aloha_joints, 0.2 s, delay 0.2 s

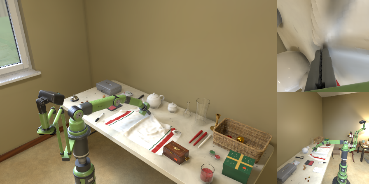R joints -42 91 31 -6 21 82, 539 488 11, 48 43 -76, -53 -55 -65, 2. Camera 363 -1301 1153, 3 89 -45, 100 -4 0
[-0.736, 1.586, 0.534, -0.096, 0.367, 1.432, 0.02]

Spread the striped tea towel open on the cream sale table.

[-0.735, 1.350, 0.866, -0.082, 0.244, 1.478, 0.00]
